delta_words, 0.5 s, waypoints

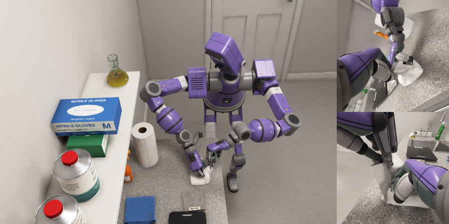R 101 1330 952, 54 83 -12, -5 -11 -99, 0, tips 21 44 80, 17 48 125, 6 44 74, -10 41 67. L 116 1250 952, -26 86 -44, 96 26 -6, 0, tips 15 -39 125, 16 -53 126, 6 -45 62, -10 -43 55. Camera 1342, -5 68 73, 100 7 0

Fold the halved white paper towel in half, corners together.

R down 1 tipaway 0t500500500i499503501m500500500r500500500 L left 15 up 1 away 2 tipnear 1 tipright 5t501486495i502513495m500500501r500501500
